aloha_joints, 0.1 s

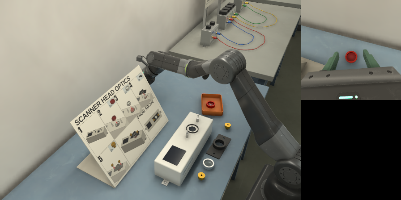R joints 4 55 42 29 49 -46, 858 -35 870, 60 33 -73, 48 -88 0, 66. Torso joints 291. Base. Camera 78 791 1666, 50 -61 -62, -79 -62 -3
[0.076, 0.954, 0.737, 0.511, 0.858, -0.797, 0.60, 0.291, 0.000, 0.000, 0.000]

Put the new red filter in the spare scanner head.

[0.075, 0.965, 0.721, 0.525, 0.865, -0.814, 0.60, 0.291, 0.000, 0.000, 0.000]
